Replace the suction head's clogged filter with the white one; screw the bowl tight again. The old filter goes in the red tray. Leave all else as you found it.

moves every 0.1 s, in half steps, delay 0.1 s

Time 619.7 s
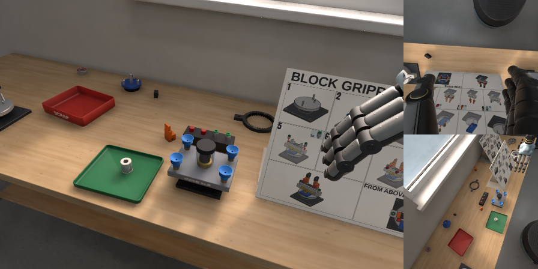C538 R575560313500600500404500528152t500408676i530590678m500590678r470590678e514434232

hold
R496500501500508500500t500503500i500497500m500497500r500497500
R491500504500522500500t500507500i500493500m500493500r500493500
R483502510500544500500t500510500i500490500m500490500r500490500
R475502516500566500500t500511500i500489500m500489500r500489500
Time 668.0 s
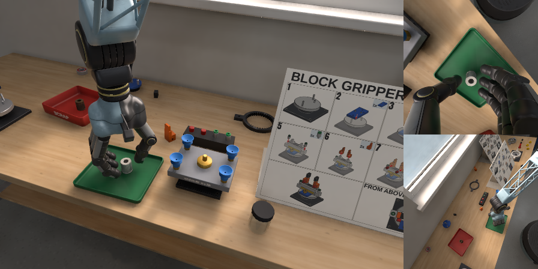C538 R460608361500600500409500459037t500468676i530529678m500529678r470529678e500459286

hold
Rt500502500i500499500r500499500
Rt500505500i500495500m500496500r500496500
Rt500506500m500493500r500493500
Rt500506500i500495500m500490500
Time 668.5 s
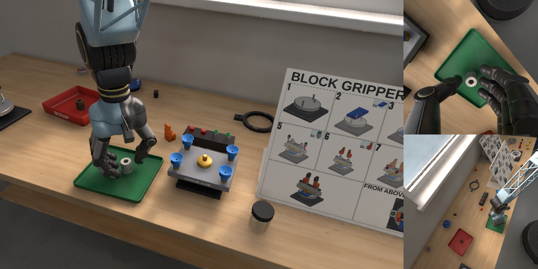C538 R460608361500600500409500459033t500471676i530527678m500527678r470527678e500459286

Rt500506500i500495500m500495500r500495500
Rt500506500i500495500m500495500r500495500
Rt500502499i500499500m500499500r500499500
Rt500504498i500499499m500497499r500499499
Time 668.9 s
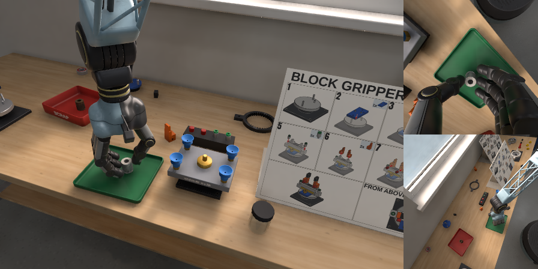C538 R460608361500600500409500459022t500476677i530521678m500522678r470521678e500459286

hold
Rt500505498i500498499m500495498r500498499
Rr500498500
Rt500504499
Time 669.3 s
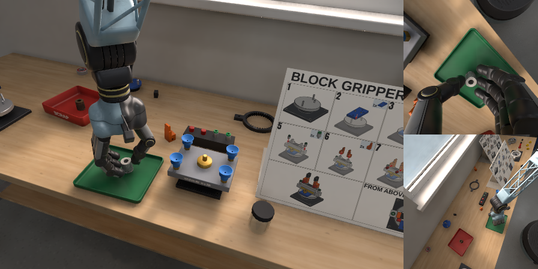C538 R460608361500600500409500459021t500477675i530520677m500522678r470519677e500459286

Rm500494499
hold
R500496500
R500484500498500501500
R500466500
R503440500
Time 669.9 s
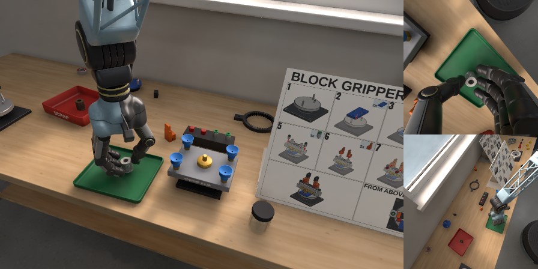C538 R460607361500600500409500459021t500477675i530519677m500522679r470519677e500459286

R507416500
R516398498
R533394498500498500500
R556408496
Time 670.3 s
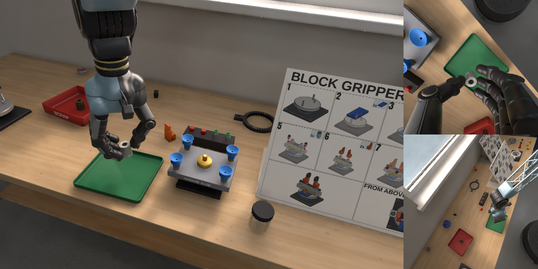C538 R461592361500600500409500459021t500477676i530519677m500522679r470519677e500452277

R580432494e535478447
R601464493
R616488492
R619500489
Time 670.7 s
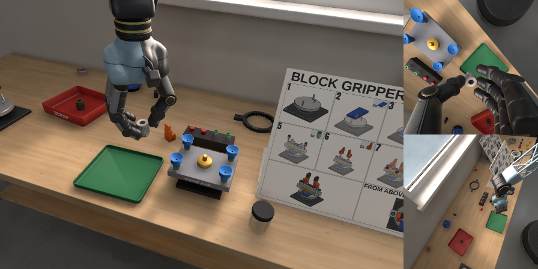C538 R476577360500600500409500458021t500477676i530519677m500522679r470519677e506446266

R616506489
R604514490
R587524493
R559532496
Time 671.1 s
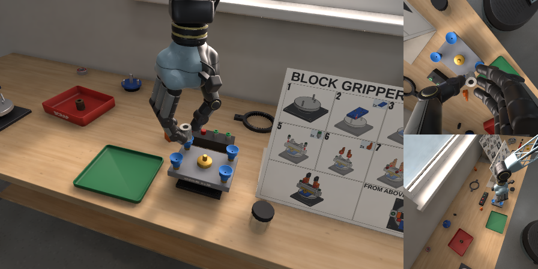C538 R499578358499600500409499458021t500477676i530519677m500522679r470519677e515448261

R536534496
R516530498
R506522498
R502514499
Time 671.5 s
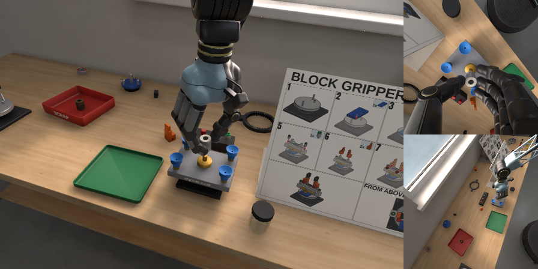C538 R507585357499600499409499458021t500477676i530519677m500522679r470519677e520451262

R502508499
hold
hold
hold
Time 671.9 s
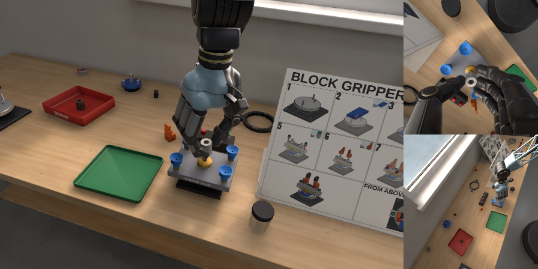C538 R508587357500600500409500458021t500477676i530519677m500522679r470519677e520451262

R499500498
R498502494502500499500
R498504494
R499506496
R500508500
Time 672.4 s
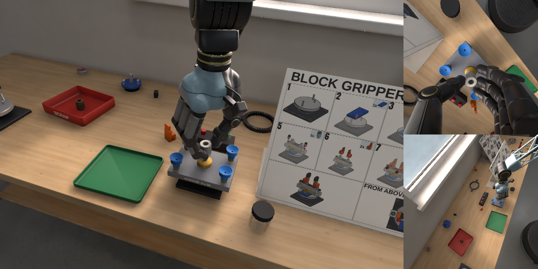C538 R508587356500600500409500458021t500477676i530519677m500522679r470519677e520451262

R500512500
R500512500
R500512500
R500512500
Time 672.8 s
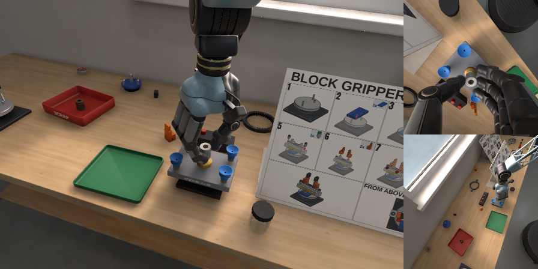C538 R508589356500600500409500458021t500477676i530519677m500522679r470519677e520452263

R500512500
R500512500
R500510500
R500508500
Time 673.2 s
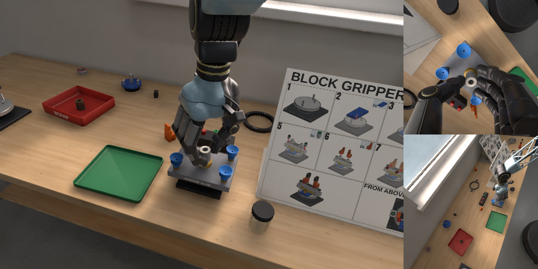C538 R508592356500600500409500458021t500477676i530519677m500522679r470519677e521453264

R500500500
R500498500
hold
hold
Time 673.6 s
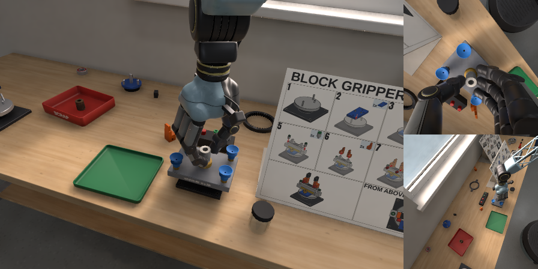C538 R508592356500600500409500458021t500477676i530519677m500522679r470519677e521453264

hold
hold
Rt500502500m500495498
Rt500501500m500499500
Rt500499500m500501500
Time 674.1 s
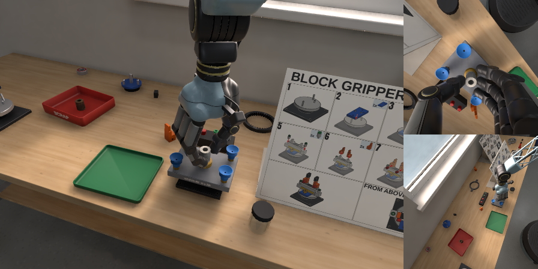C538 R508592356500600500409500458021t500477676i530519677m500522679r470519677e521453264

Ri500501500r500501500
R500500500498502501500t500499500i500502500m500501500r500502500
R500498500t500499500m500501500
R500488500t500496500i500504500m500504500r500504500
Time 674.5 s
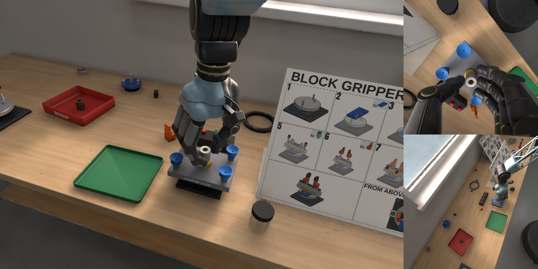C538 R508592356500600500409500459024t500476676i530520677m500524679r470520677e521453264

R500472497t500492499i500508500m500507499r500508500
R505456494t500490500i500511501m500509499r500512501
R514448485t500488500i500513501m500510499r500513501
R540458460t500489501i500511501m500510500r500512501
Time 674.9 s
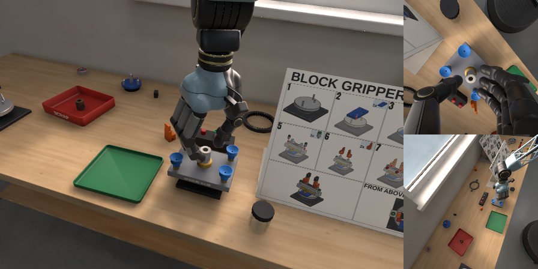C538 R508586356500600500409500459038t500469676i530529678m500531678r470528678e520451262

R564472435t500492500r500508500
R581488418i500504500
R582496415m500501500
R582508415500498500500
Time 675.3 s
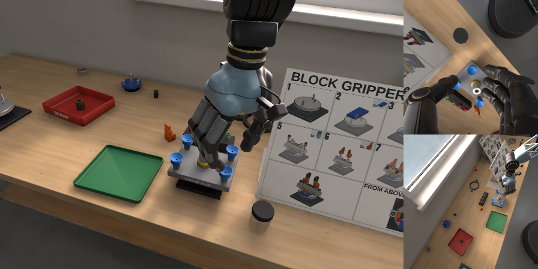C538 R521581343500600500409500459055t500460676i530538678m500538678r470538678e521445250

R580518419
R564534435
R544546455
R522548476
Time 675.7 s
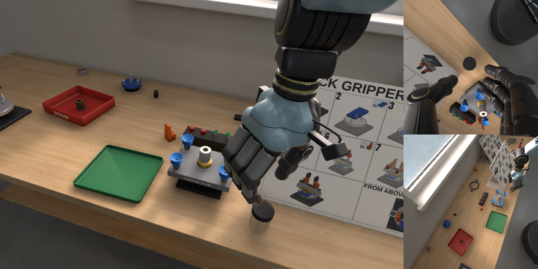C538 R535585328499600500409500458056t500459676i530538678m500538678r470538678e525442239

R512538489
R502524496
R499514498
hold
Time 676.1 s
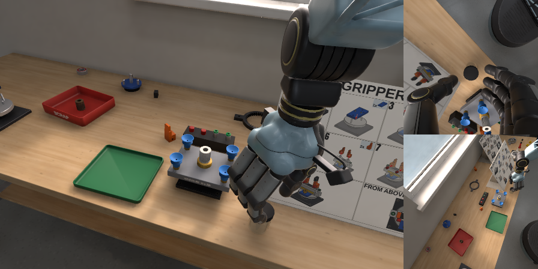C538 R537592326499600500409499458056t500459676i530538678m500538678r470538678e528445240

hold
hold
hold
R500510500
R500522500
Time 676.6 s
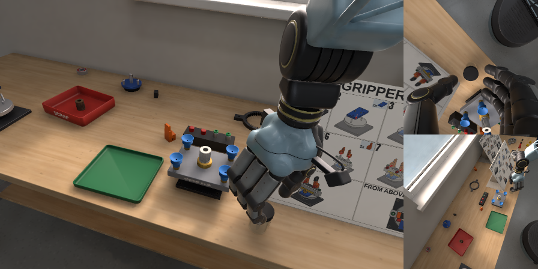C538 R537593326500600500409500458056t500459676i530538678m500538678r470538678e528445240

R500536503
R500542503
R498538501
R500528500
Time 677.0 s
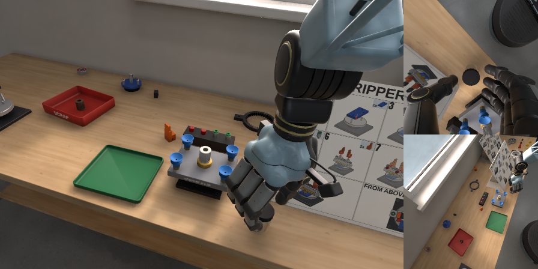C538 R537600326500600500409500458056t500459676i530538678m500538678r470538678e531448243

R500516500
R498508501
R498504501
hold
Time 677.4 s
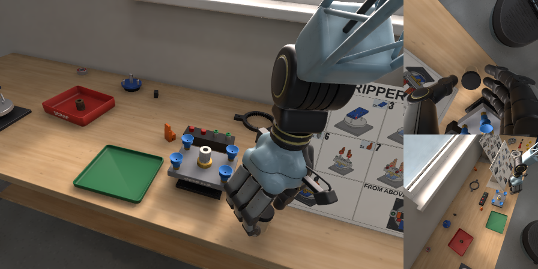C538 R537603326500600500409500458056t500459676i530538678m500538678r470538678e532450246

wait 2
Rt500502500i500498500m500498500r500498500
Rt500505500i500494500m500494500r500495500
R500498500500498500500t500509500i500491500m500491500r500491500
Rt500511500i500489500m500489500r500489500
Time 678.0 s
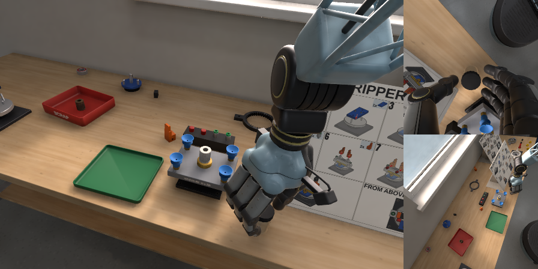C538 R537603326500600500409500458051t500461676i530535678m500535678r470536678e532450246

Rt500512500i500489500m500489500r500488500
Rt500501500i500499500m500499500r500500499
R500500500500498500500t500503498i500501499m500497498r500502499
Rt500506497i500501499m500495497r500502499
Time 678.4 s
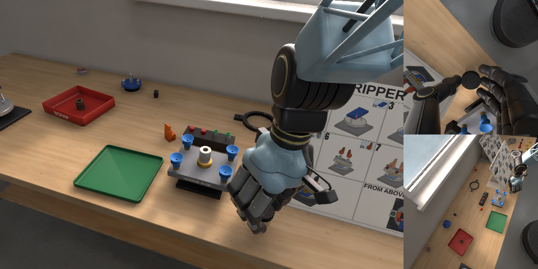C538 R537603326500600500410500457040t500467676i530526678m500531679r470527678e532450246

R500490500t500508497i500499499m500494498r500499500
R500474500t500509498i500496499m500492498r500496500
R500450500502494499500e489480471
R500430500500488500500t500507499m500490498e486474461
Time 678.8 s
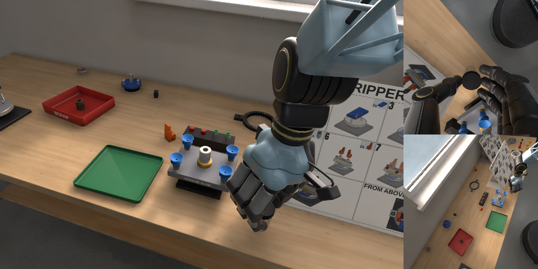C538 R537600326500600500410500456039t500470675i530526677m500532678r470526677e531449244

R498410501500480500500m500489498e478468454
R492400509500472500500i500499500r500499500e474468455
R478402521500464500500t500507498i500499500r500499500e477474465
R466414535498458501500
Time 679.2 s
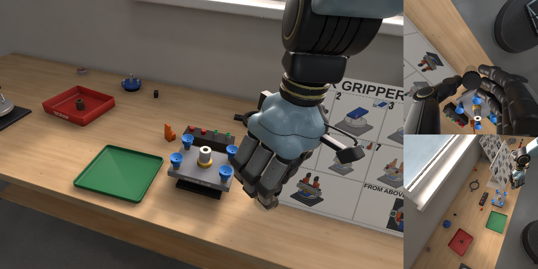C538 R536582327500600501418501443039t500470675i530524677m500532679r470524677e527443236

R449440552498458501500
R435466567500456500500
R424486576500456500500
R424496579500458500500
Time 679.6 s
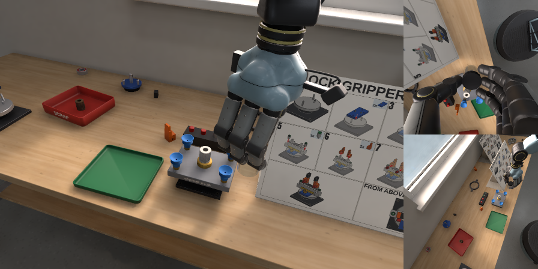C538 R526571338500600501439501421039t500470675i530523677m500532679r470524677e525442236

R429502572500458500500
R436506565500458500500
R450510550500458500500
R463514537500458500500
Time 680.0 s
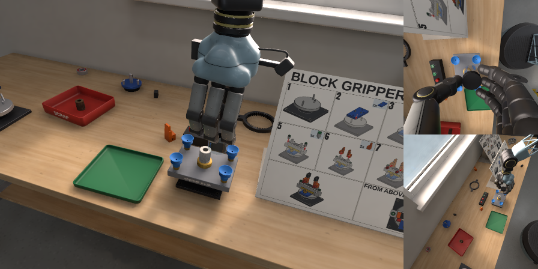C538 R512571352500600499464500407039t500470675i530523677m500532679r470524677e527448249

R479516523502462499500
R487516512503468500500
R494510505501480502500
R498506501500490500500
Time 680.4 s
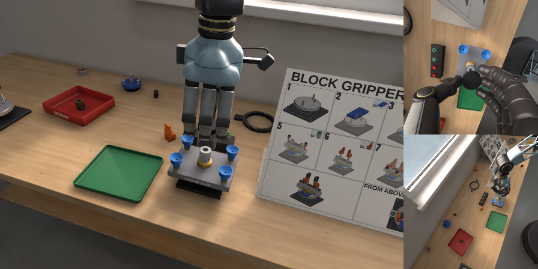C538 R507574356500600500488500401039t500470675i530523677m500532679r470524677e530453254

hold
hold
hold
hold
Ri500499500m500488497
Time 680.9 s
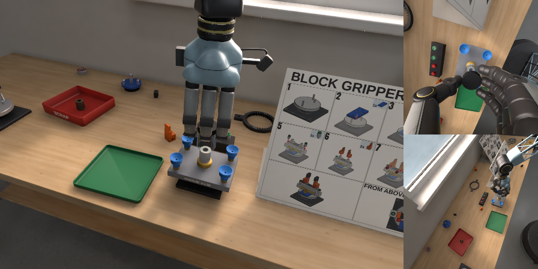C538 R507575356500600500491500400039t500470675i530523677m500532679r470524677e530454255

R500506500
R500516497501500502500
R500528497
R500536497
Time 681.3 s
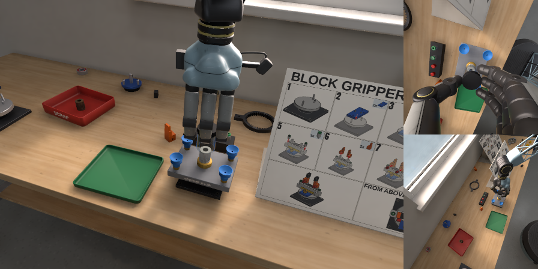C538 R507577356500600500491500400039t500470675i530522677m500532679r470524677e531454255

R500540500
R500538500
R500530500
R499520498
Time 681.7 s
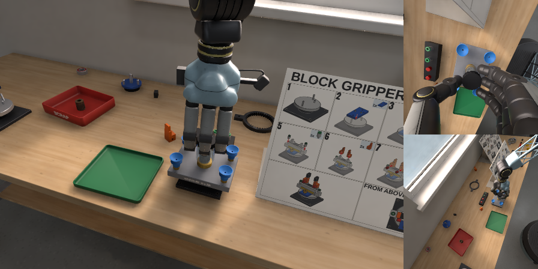C538 R507585356500600500491500400039t500470675i530522677m500532679r470524677e532457258

R500514500
R500508500
hold
hold
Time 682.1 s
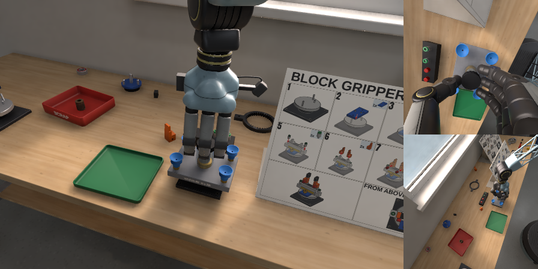C538 R507587356500600500491500400039t500469676i530522677m500531678r470524677e533459259

hold
hold
R500502497
R500504497
R500506497
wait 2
R500504497498510501500
R500504497498522501500
R500506497498544501500e486492505
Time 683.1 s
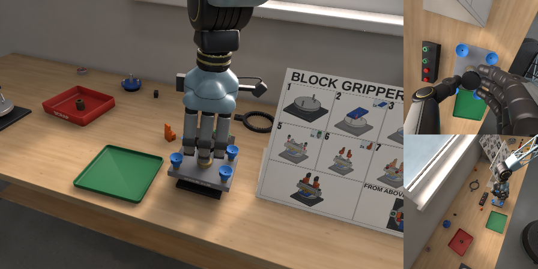C538 R507587356500600500489500401038t500468676i530522677m500530678r470524677e533458259

R500506497499564498500
R500506497497584500500
R500506497498596501500
R500504497498602501500
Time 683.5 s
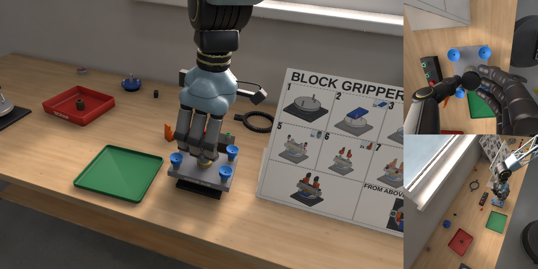C538 R507587356500600500451500413038t500468675i530522677m500530678r470524677e528455261

R499504496500604500500
R499506496500604500500
R499504496498604501500e458482511
R499506496498606501500
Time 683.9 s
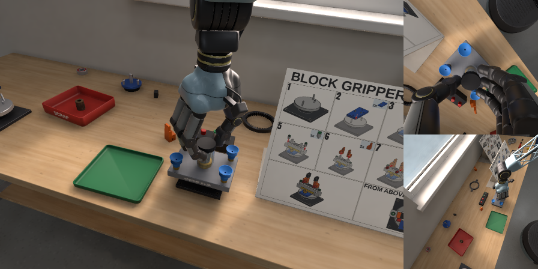C538 R508587357500600501406500465038t500468675i530522677m500530678r470524677e518450262

R499506496498608501500
R498504497498608501500
R498504497498608501500
R498504497498608501500
